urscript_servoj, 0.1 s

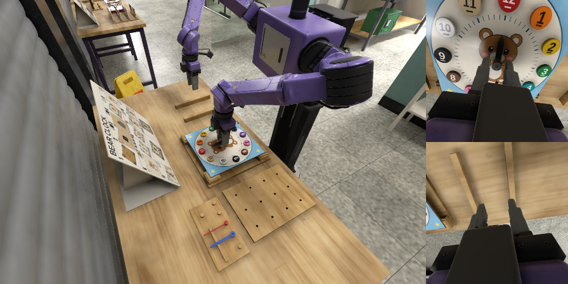R joints 130 27 48 109 99 74 -149, 459 -107 134, 0 0 -100, 17 -99 0, 40. L joints 123 51 44 121 -60 -75 90, 426 211 63, 0 0 -100, 16 -99 0, 28. Torso joints 729. Base. Camera 636 739 646, -21 -65 -73, -95 32 -2
servoj([2.2713, 0.4799, 0.8421, 1.9017, 1.7359, 1.2889, -2.6062]) # right
rq_move(146) # right
servoj([2.1453, 0.8881, 0.7701, 2.1113, -1.0543, -1.3098, 1.5703]) # left
rq_move(180) # left
set_torso([0.729])
set_base([0.000, 0.000, 0.0000])

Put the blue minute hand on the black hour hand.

servoj([2.2707, 0.4781, 0.8426, 1.9014, 1.7358, 1.2886, -2.6046]) # right
servoj([2.2035, 0.9577, 0.7643, 2.1034, -0.9957, -1.3846, 1.5169]) # left
set_base([0.000, 0.000, 0.0005])
